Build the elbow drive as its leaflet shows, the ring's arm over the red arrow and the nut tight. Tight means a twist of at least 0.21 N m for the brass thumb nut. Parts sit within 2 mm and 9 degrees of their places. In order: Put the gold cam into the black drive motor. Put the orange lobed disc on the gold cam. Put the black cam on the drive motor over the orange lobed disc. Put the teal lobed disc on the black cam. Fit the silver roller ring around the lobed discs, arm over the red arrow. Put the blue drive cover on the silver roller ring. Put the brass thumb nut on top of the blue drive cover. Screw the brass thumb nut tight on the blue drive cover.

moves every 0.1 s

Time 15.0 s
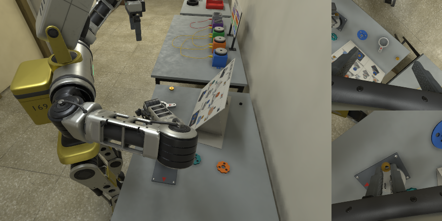C545 R489676374500600500538500593017e506589311 L468585448500600500469500595110e436564503

R522487489499462500500
R522488489499463500500
R520492491500467500500
R516496492500472500500
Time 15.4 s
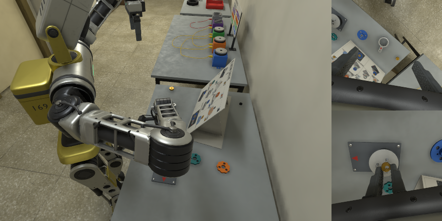C545 R498671370499600500485500599017e502585305 L468585448500600500469500595110e436564503

R513501494500481499500
R510504495500489500500
R506505497e499507497
R502504499500499500500e499510496
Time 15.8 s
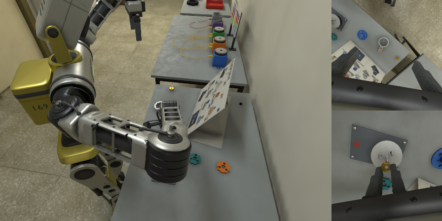C545 R503672368500600500467500594017e501586302 L468585448500600500469500595110e436564503

R500503500e500506499
R500503500
R500502500
R500502500
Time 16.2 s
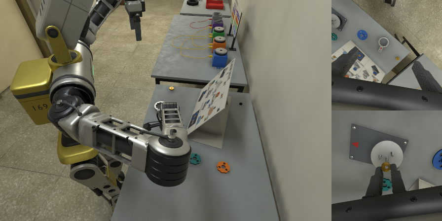C545 R503673368500600500466500594017e501588302 L468585448500600500469500595110e436564503

hold
hold
hold
R500501501500502500509
R501502501500503500500
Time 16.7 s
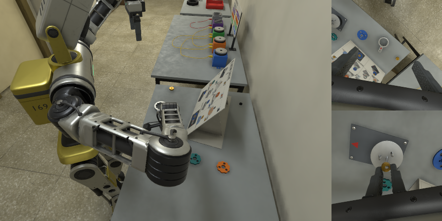C545 R503674368500600500468500595017e501588302 L468585448500600500469500595110e436564503

R501503500
R500504499500500500509
R499505499500500500500
R500505500
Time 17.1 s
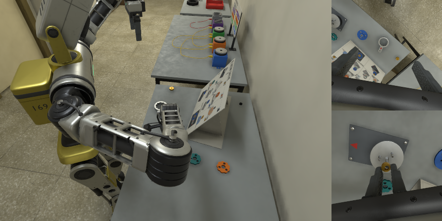C545 R503675368500600500469500595017e502589303 L468585448500600500469500595110e436564503

R500507501500500500509
R500510500
R500511500
R500510500500501500500
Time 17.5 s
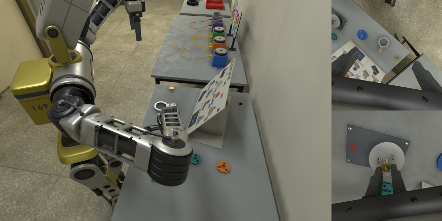C545 R503679368500600500469500595017e502591304 L468585448500600500469500595110e436564503

R501508500500506500500
R501505499500510500500
R500502498500508500500
R499501498500501500500
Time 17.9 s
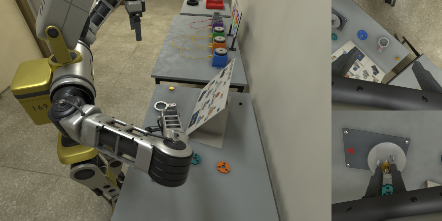C545 R503682367500600500479500598017e503593304 L468585448500600500469500595110e436564503

R497501500500489500500
R497502502500480500500
R499501503500484500500
R502501502500496500500
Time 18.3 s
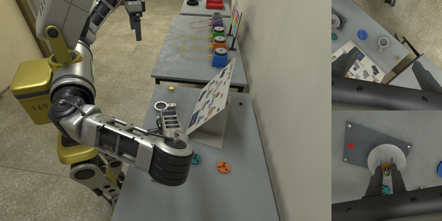C545 R503682368500600500460500592018e503593304 L468585448500600500469500595110e436564503

R503501500500511500500e500500500
R504501498500520500500
R501502498
R499502498500500500500
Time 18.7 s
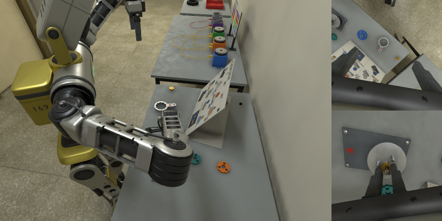C545 R503683368500600500477500597018e503593304 L468585448500600500469500595110e436564503

R498502500500492500500
R498502501500489500500
R499503502500494500509
R500503502500501500500
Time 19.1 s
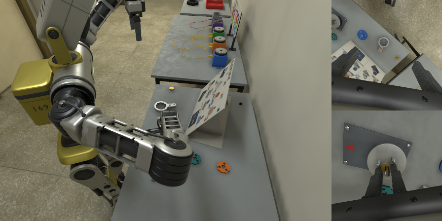C545 R503683368500600500467500594018e503593305 L468585448500600500469500595110e436564503

R501504501
R500505501
R500507501
R499508500
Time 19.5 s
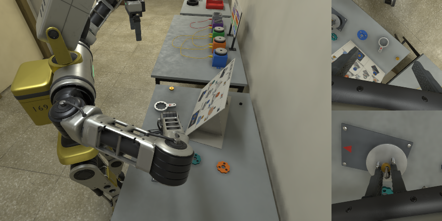C545 R503685368500600500469500595018e503595305 L468585448500600500469500595110e436564503

hold
hold
hold
R500500500500501500514
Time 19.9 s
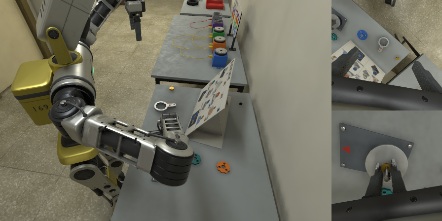C545 R503687368500600500469500595018e503595305 L468585448500600500469500595110e436564503

R500500500500501500506
R500500500500500500500
hold
R500496500e500496500
